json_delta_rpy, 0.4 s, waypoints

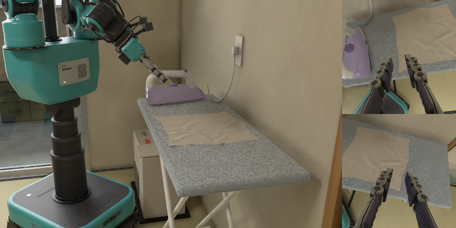R 705 -187 971, 48 50 -72, 72 -69 0, 28. L 536 -17 972, 43 44 -79, 72 -69 0, 27. Camera 1284 -1052 1213, -51 80 -32, 84 54 0

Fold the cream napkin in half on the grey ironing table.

{"right": {"position": {"x": 0.6, "y": 0.0, "z": -108.8}}, "left": {"position": {"x": 0.7, "y": -0.2, "z": -109.1}}}
